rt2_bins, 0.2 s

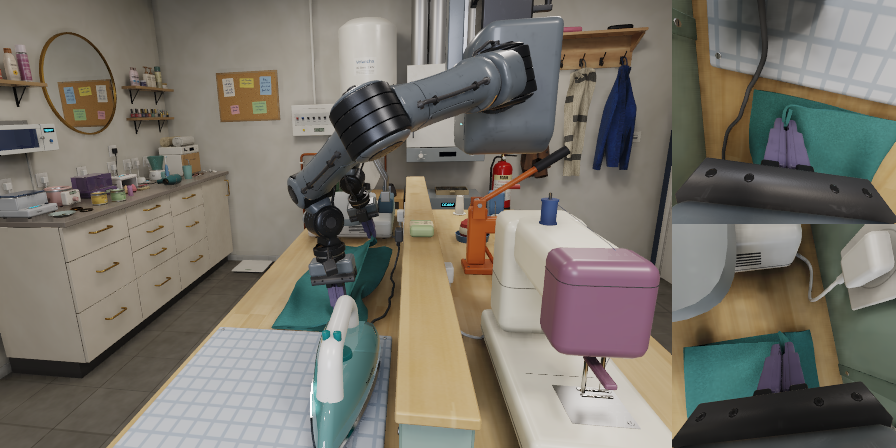R 334 -241 69, -24 -34 -91, -97 4 24, 6. L 358 270 34, -14 0 -99, 99 0 -14, 5. Base. Camera 210 1111 452, 17 -95 -25, -99 -17 -3

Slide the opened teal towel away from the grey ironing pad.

0 119 127 126 127 135 126 235 128 129 128 128 128 128 255 128 128 128
